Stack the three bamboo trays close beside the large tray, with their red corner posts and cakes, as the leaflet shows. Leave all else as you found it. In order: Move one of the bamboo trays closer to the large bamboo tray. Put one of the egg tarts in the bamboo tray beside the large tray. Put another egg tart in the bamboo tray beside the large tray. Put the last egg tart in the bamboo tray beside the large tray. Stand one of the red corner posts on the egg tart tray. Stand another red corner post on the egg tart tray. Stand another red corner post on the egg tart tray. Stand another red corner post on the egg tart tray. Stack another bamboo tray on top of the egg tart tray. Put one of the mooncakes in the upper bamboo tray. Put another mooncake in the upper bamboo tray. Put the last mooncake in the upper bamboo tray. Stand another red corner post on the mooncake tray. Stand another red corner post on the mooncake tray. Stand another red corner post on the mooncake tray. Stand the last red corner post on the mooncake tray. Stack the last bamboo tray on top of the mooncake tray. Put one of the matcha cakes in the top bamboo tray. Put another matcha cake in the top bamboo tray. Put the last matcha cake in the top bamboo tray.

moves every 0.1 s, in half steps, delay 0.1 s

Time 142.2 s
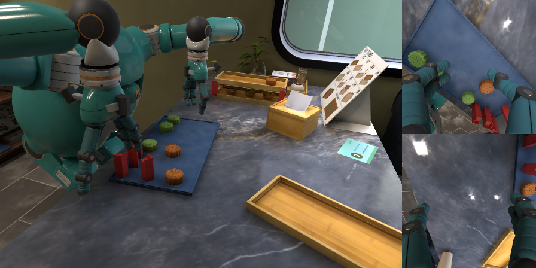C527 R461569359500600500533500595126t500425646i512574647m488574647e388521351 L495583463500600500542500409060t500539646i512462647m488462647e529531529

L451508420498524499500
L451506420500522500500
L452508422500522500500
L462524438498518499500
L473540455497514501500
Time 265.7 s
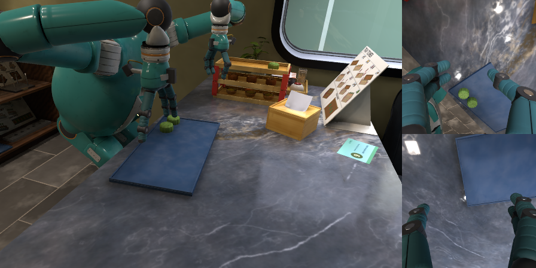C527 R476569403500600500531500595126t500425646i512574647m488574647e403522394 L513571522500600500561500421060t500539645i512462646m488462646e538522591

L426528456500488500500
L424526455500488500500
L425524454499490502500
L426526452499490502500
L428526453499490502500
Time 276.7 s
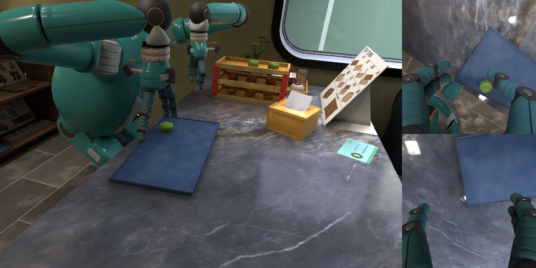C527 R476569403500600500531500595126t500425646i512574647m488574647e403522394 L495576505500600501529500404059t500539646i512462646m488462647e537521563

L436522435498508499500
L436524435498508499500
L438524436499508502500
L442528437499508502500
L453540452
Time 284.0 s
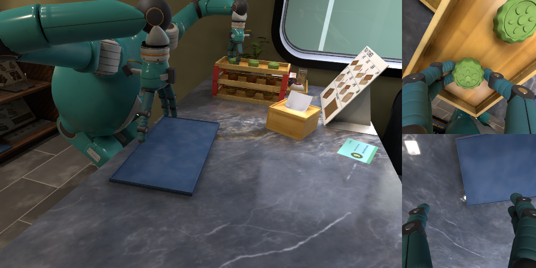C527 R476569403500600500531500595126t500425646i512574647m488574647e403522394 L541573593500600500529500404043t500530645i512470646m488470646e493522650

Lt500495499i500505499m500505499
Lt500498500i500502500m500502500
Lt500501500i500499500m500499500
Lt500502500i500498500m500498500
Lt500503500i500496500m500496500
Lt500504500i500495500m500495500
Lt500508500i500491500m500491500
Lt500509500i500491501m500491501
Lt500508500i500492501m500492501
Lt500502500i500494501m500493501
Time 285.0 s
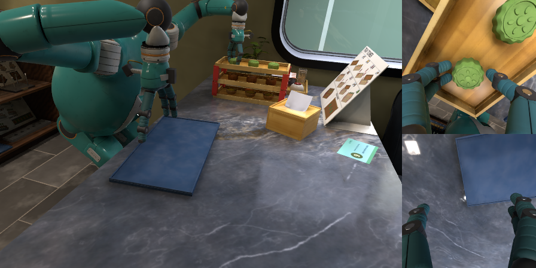C527 R476569403500600500531500595126t500425646i512574647m488574647e403522394 L542573593500600500529500404060t500540645i512463646m488463646e493522650

Lt500499500i500495500
hold
Li500497500m500497500
Lt500499500i500499500
Li500503500
L497500501i500504500m500498500
L497486501i500505500
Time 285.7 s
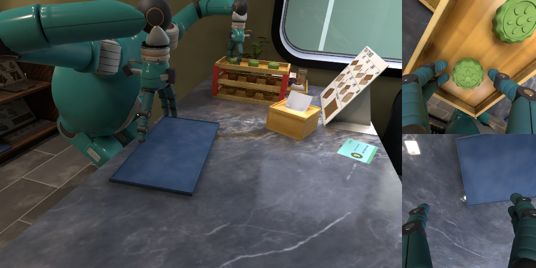C527 R476569403500600500531500595126t500425646i512574647m488574647e403522394 L541573593500600500529500404064t500540645i512458646m488459646e493522650

L498464499t500499500i500501500m500500501
L498442490500502500500t500501500i500501500m500503500
L493434479500506500500t500505500i500495500m500498500
L484452456500512500500m500498500
L474476436500516500500m500497500
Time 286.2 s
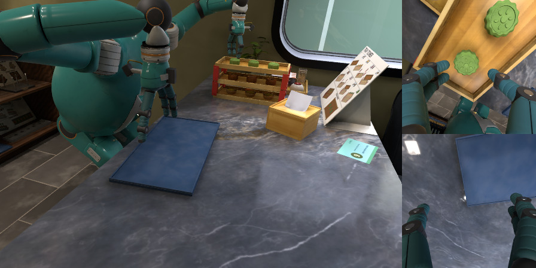C527 R476569403500600500531500595126t500425646i512574647m488574647e403522394 L540561590500600500526500404065t500542645i512460646m488459647e498522647

L472492426500518500500t500506500i500494500m500494500e552502468
L473498424500518500500t500504500i500496500m500496500
L472498421500518500500t500508500i500492500m500492500
L471500423499518502500t500504500i500496500m500497500
L471500423499520502500t500509500i500491500m500491500
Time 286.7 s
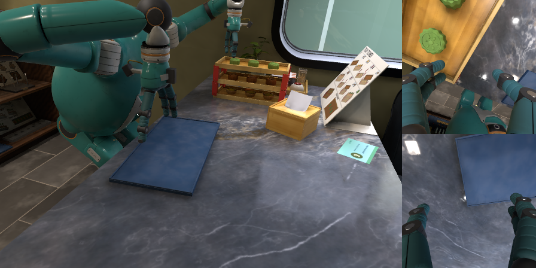C527 R476569403500600500531500595126t500425646i512574647m488574647e403522394 L533559569500600500510500400081t500550646i512452647m488451647e514523636

L471500423500520500500t500503500i500497500m500497500e554494442
L472500421500518500500t500510500i500490500m500490500
L472500421500518500500t500502500i500498500m500498500
L472500421499518502500t500509500i500490500m500490500
L473500424497518501500t500502500i500498500m500498500e538492425
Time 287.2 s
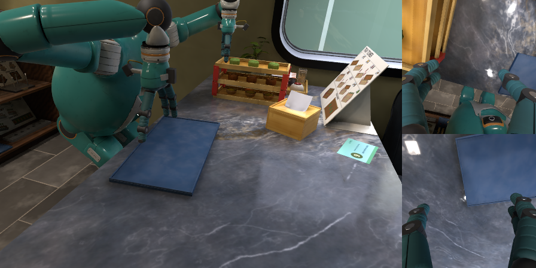C527 R476569403500600500531500595126t500425646i512574647m488574647e403522394 L525559548500600501492501400097t500558646i512443647m488443647e529521617

L472502426498518499500t500510500i500490500m500490500
L472502426498518499500t500502500i500498500m500498500
L473502428499518502500t500510500i500490500m500490500
L477500439499516502500t500502500i500498500m500498500
L481500453500512500500t500509499i500491499m500491499
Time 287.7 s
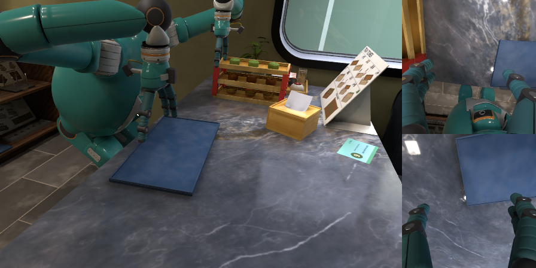C527 R476569403500600500531500595126t500425646i512574647m488574647e403522394 L518559528499600500475500403118t500568646i512433647m488433647e536520596

L487498467498508499500
L493498483
Lt500502500i500498500e499494497
L500500500500500500500
hold
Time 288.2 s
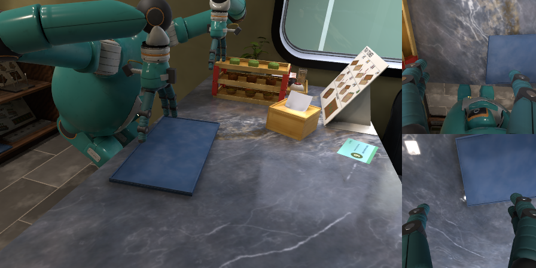C527 R476569403500600500531500595126t500425646i512574647m488574647e403521394 L515559522500600500470500405126t500575645i512426646m488426646e537519591

hold
hold
hold
hold
hold
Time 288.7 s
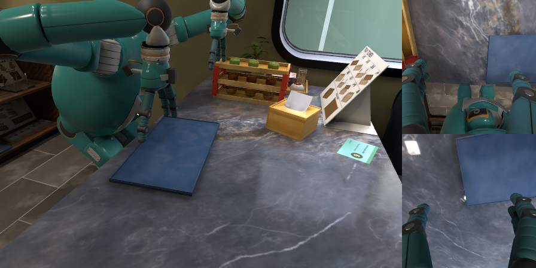C527 R476569403500600500531500595126t500425646i512574647m488574647e403521394 L515559522500600500470500405126t500575645i512426646m488426646e537519591

hold
hold
hold
hold
hold
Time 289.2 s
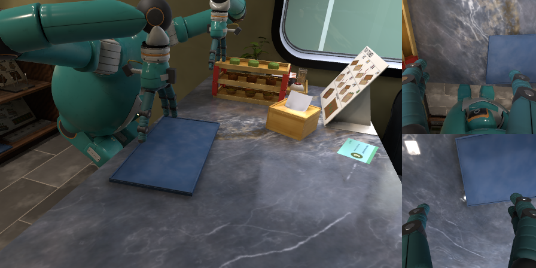C527 R476569403500600500531500595126t500425646i512574647m488574647e403521394 L515559522500600500470500405126t500575645i512426646m488426646e537519591

done
